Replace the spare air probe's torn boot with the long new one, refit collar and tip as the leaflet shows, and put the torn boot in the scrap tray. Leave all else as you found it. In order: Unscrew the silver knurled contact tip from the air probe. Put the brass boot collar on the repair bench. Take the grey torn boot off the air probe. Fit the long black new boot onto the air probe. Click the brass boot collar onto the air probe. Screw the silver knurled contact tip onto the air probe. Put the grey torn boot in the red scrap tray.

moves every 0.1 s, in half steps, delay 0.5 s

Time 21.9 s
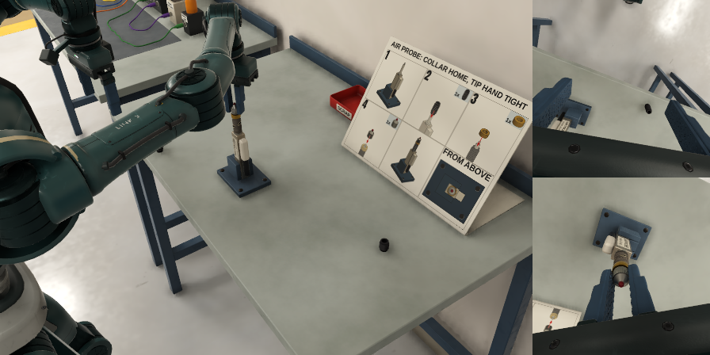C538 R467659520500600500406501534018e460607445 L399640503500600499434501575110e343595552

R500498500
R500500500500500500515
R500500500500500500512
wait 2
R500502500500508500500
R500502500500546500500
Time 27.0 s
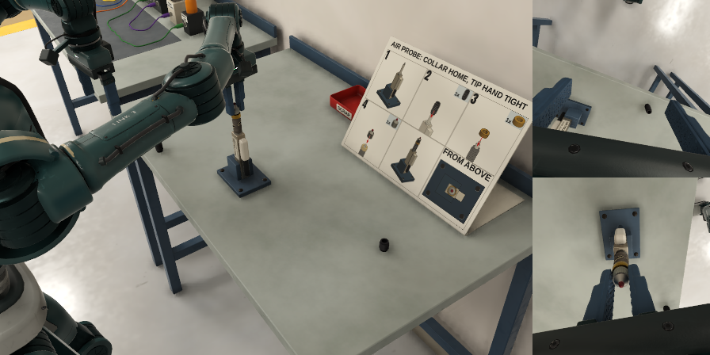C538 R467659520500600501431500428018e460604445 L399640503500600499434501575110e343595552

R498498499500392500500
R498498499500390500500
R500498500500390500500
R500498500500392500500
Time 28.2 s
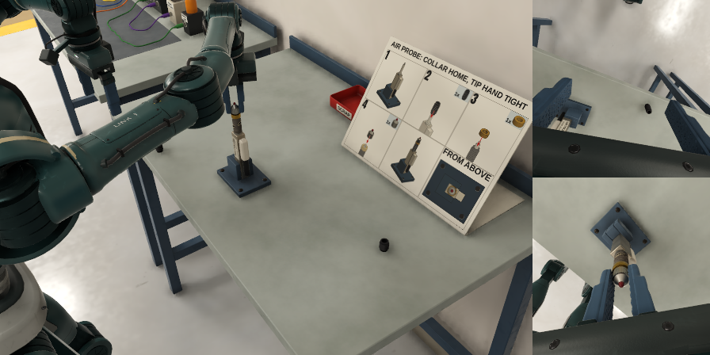C538 R467659521500600500599500514018e460606446 L399640503500600499434501575110e343595552

R500496500500392500500
R500496500500392500500
R500496500500390500500
R500496500500390500500
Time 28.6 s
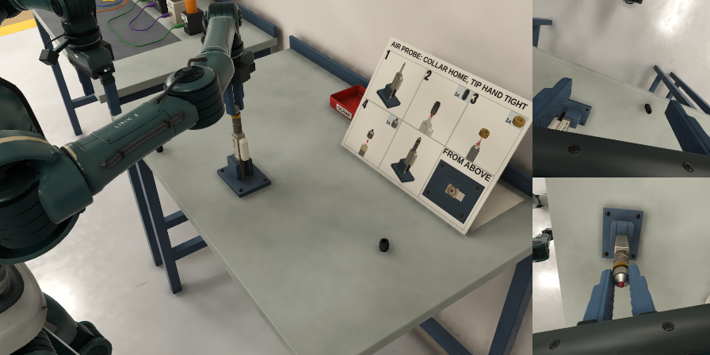C538 R467659520500600499557500582018e460606446 L399640503500600499434501575110e343595552

R500496500500392500500
R500496500500392500500
R500496500500398500500
R500496500500436500500
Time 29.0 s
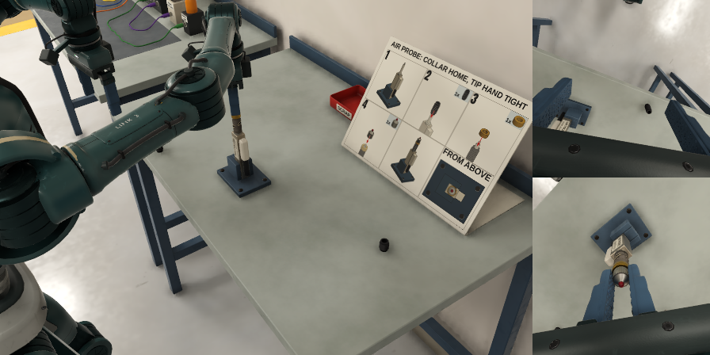C538 R467659520500600500479500598018e460607445 L399640503500600499434501575110e343595552

R500496500500478500500
hold
hold
R500498500
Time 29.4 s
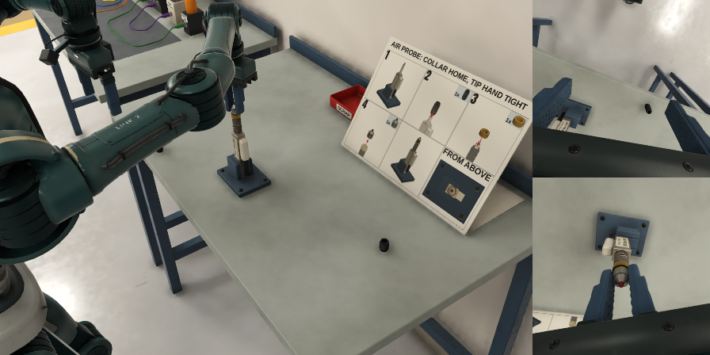C538 R467659520500600500414500551018e460607445 L399640503500600499434501575110e343595552

R500500500500500500514
R500500500500500500512
hold
hold
R500502500500508500500
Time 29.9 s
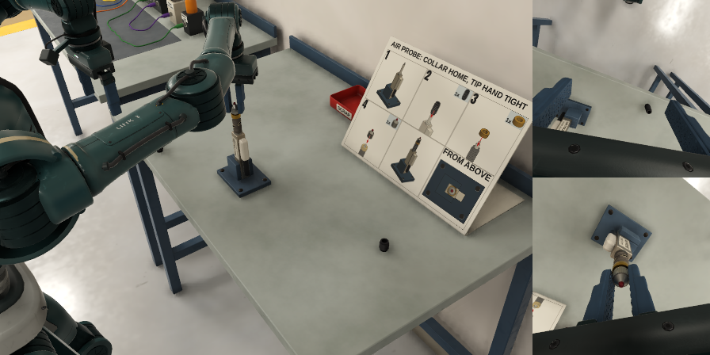C538 R467659520500600500403500524018e460607445 L399640503500600499434501575110e343595552

R500500500500546500500
R500500500499586502500
R500500500499604502500
R498500499500608500500
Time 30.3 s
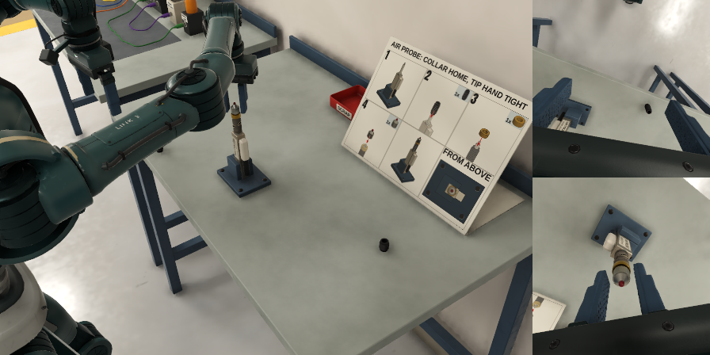C538 R467659520500600500403500524030e460607445 L399640503500600499434501575110e343595552

R500500500500610500500
R500500500500610500500
R500500500500608500500
R500500500500608500500
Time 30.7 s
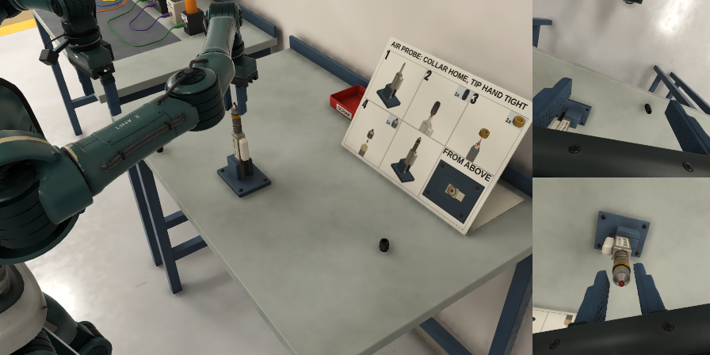C538 R467659520500600500422500563030e460607445 L399640503500600499434501575110e343595552

R500500500500610500500
R499500502500610500500
R499500502500608500500
R500500500500608500500
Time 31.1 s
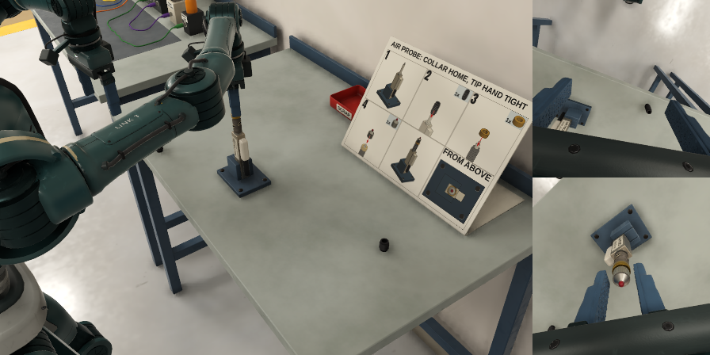C538 R467659520500600500494500600030e460607445 L399640503500600499434501575110e343595552

R501500498500608500500
R501500498500608500500
R500500500500610500500
R500500500500610500500
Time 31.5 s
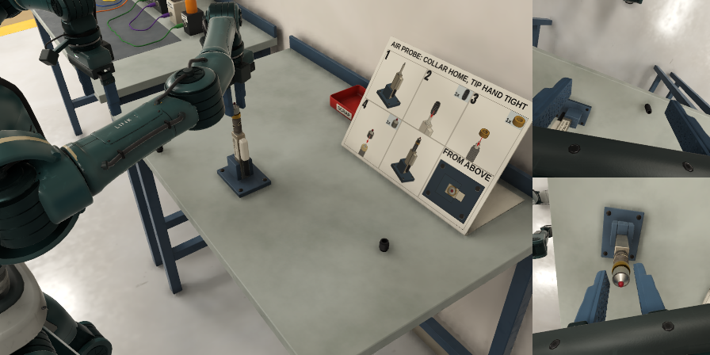C538 R467659521500600500569500572030e460606446 L399640503500600499434501575110e343595552

R500500500500608500500
R500500500500608500500
R500500500500610500500
R500500500500610500500
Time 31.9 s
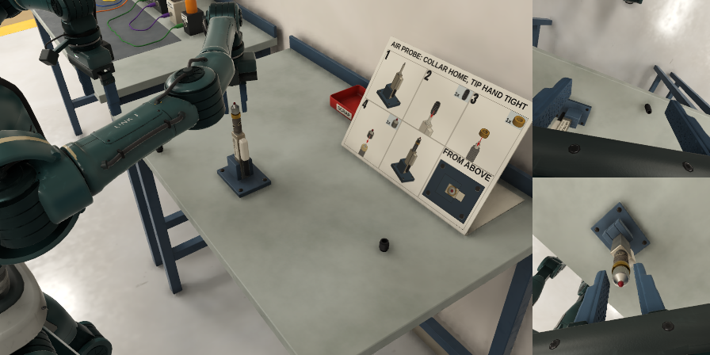C538 R467659520499600500600501498030e460606445 L399640503500600499434501575110e343595552

R500500500500608500500
R499500502500608500500
R499500502500608500500
R500500500500608500500e499492502
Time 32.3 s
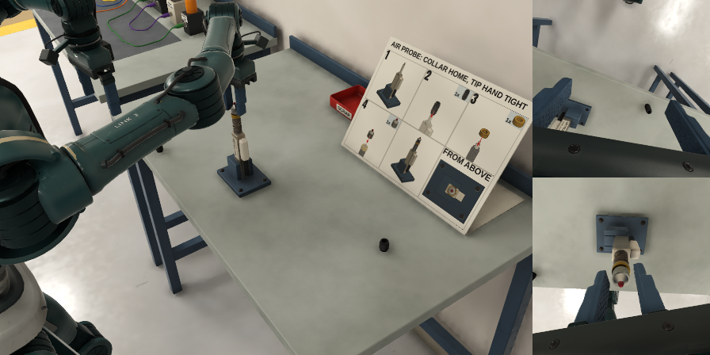C538 R467659520500600500567501425030e460606445 L399640503500600499434501575110e343595552

R500500500500610500500
R500498500500610500500
R500500500499608502500
R501500498500600500500
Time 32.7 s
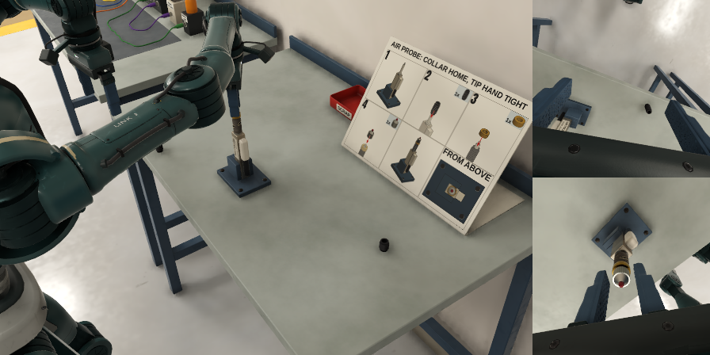C538 R467659520500600501490501400030e460606445 L399640503500600499434501575110e343595552

R500502500500564500500
R500500500
hold
R500500500500500500470
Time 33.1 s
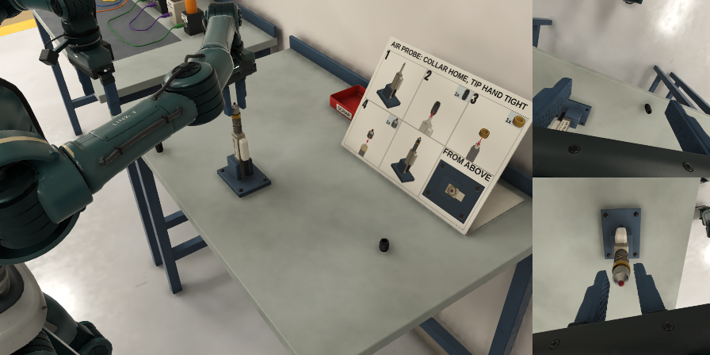C538 R467659520500600501420501440030e460604445 L399640503500600499434501575110e343595552

hold
hold
hold
R500500500500492500500
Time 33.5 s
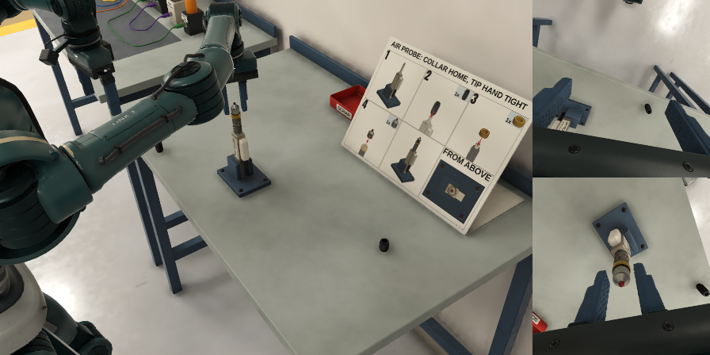C538 R467659520500600500403500474030e459604446 L399640503500600499434501575110e343595552

R500500500500454500500
R500500500500414500500
R500500500500394500500
R500500500500390500500
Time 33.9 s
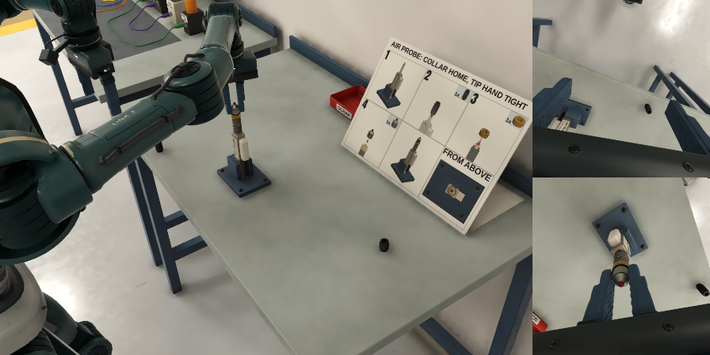C538 R467659520500600500403500474018e459604446 L399640503500600499434501575110e343595552

R500500500500392500500
R500498500500392500500
R500498500500390500500
R500498500500390500500
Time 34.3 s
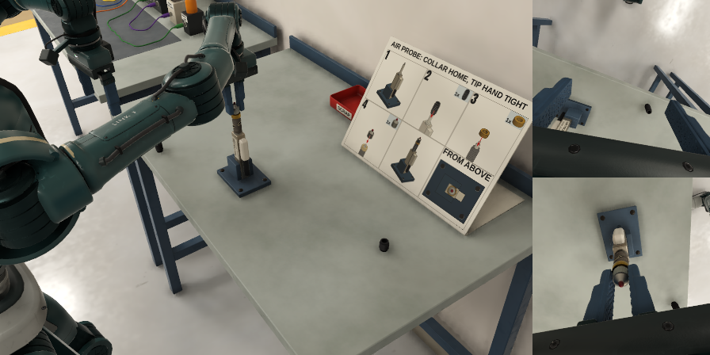C538 R467659520500600500424500436018e460604446 L399640503500600499434501575110e343595552

R500498500500392500500
R500498500500392500500
R500498500500390500500
R500498500500390500500
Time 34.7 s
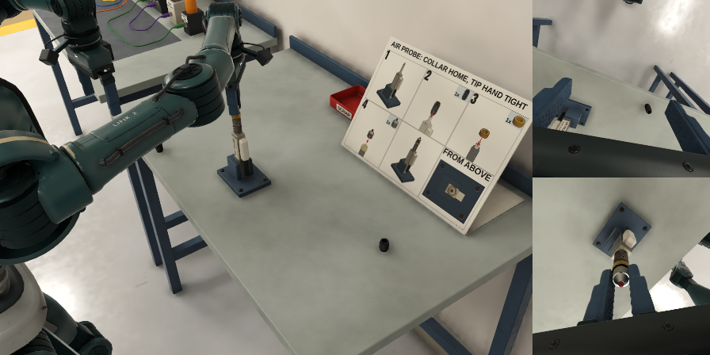C538 R467659520500600500496500400018e460605446 L399640503500600499434501575110e343595552

R500498500500392500500
R500498500500392500500
R500498500500390500500
R500498500500390500500
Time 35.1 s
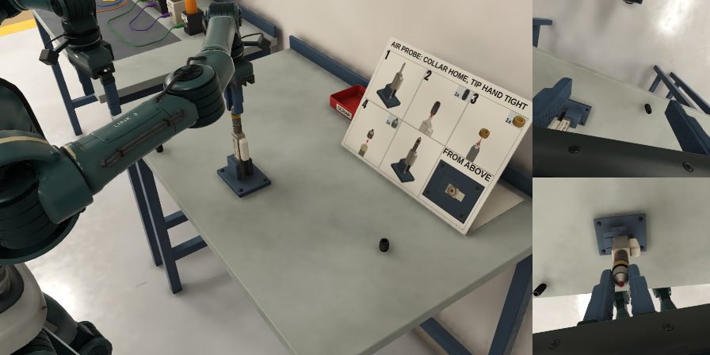C538 R467659520500600500570500429018e460605445 L399640503500600499434501575110e343595552

R500498500500392500500
R500498500500392500500
R500496500500390500500
R499496502500390500500
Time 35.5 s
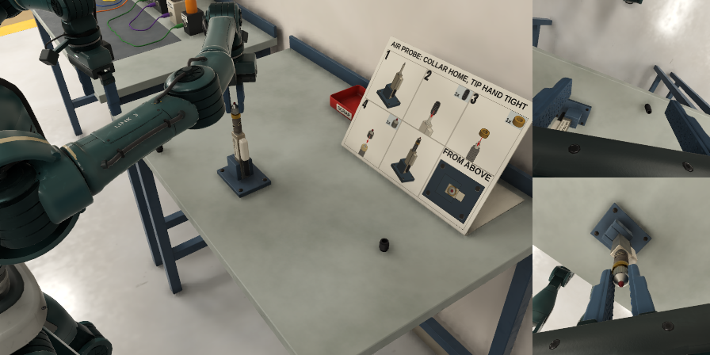C538 R467659520500600500600500504018e460606445 L399640503500600499434501575110e343595552

R499496502500392500500
R500496500500392500500
R500496500500390500500
R500496500500390500500
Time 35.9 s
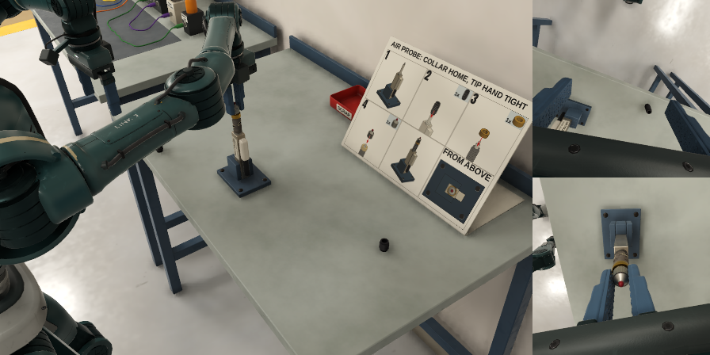C538 R467659520500600500565501576018e460606445 L399640503500600499434501575110e343595552

R500496500500392500500
R500496500500392500500
R500496500500390500500
R500496500500398500500
